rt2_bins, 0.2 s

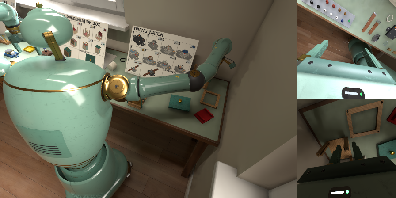R 469 -688 93, 0 -1 -100, -96 27 0, 34. L 377 348 209, 0 0 -100, 0 -100 0, 110. Base. Camera -318 -431 749, 65 9 -76, 16 -99 2

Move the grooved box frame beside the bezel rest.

0 128 128 125 128 128 128 176 128 128 128 128 128 128 0 128 128 128
